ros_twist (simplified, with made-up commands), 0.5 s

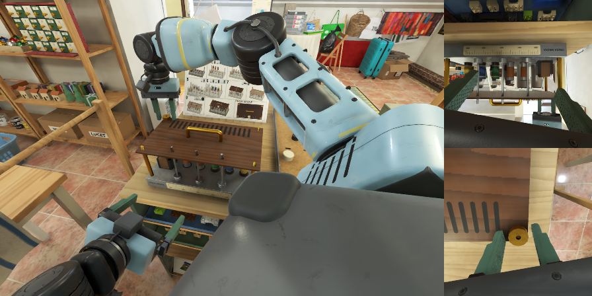R 632 -413 1005, 0 1 -100, 81 59 1, 39. L 411 -169 954, 33 -83 -45, 94 26 20, 110. Base. Head -55 40. Camera 161 -70 1325, 44 -63 -64, -82 -57 0

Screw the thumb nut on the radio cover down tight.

right_twist: {linear: {x: 0.000, y: 0.001, z: 0.000}, angular: {x: -0.01, y: 0.01, z: 1.16}}
right_gripper: {position: 0.039}
left_twist: {linear: {x: 0.000, y: 0.000, z: 0.000}, angular: {x: 0.00, y: 0.00, z: 0.00}}
left_gripper: {position: 0.110}
cmd_vel: {linear: {x: 0.000, y: 0.000}, angular: {z: 0.000}}
head: {pan: 0.00, tilt: 0.00}
